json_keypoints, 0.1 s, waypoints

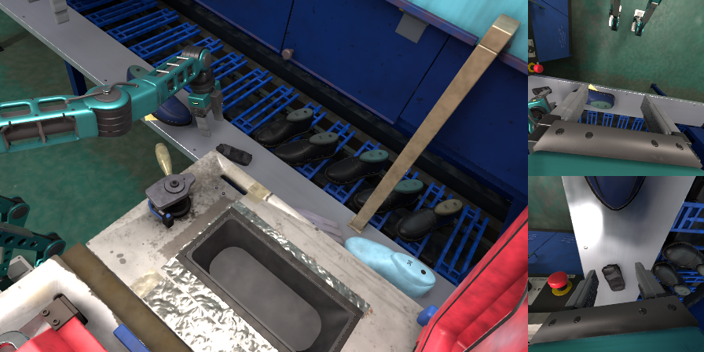R 633 -363 72, 8 -28 -96, 97 26 0, 66. L 407 -47 353, 0 0 -100, 0 100 0, 94. Camera 24 -863 860, 57 27 -78, 61 -77 18
{"right": {"points": [623.6, -329.3, 186.7, 591.2, -374.2, 71.9, 674.2, -352.1, 71.9]}, "left": {"points": [407.0, -47.0, 472.7, 407.2, 9.8, 352.6, 407.2, -104.2, 352.8]}}

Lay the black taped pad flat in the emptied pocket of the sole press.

{"right": {"points": [623.1, -391.7, 193.0, 593.8, -440.9, 79.1, 675.6, -414.4, 79.1]}, "left": {"points": [406.9, -46.9, 472.8, 407.1, 9.9, 352.7, 407.1, -104.1, 352.9]}}
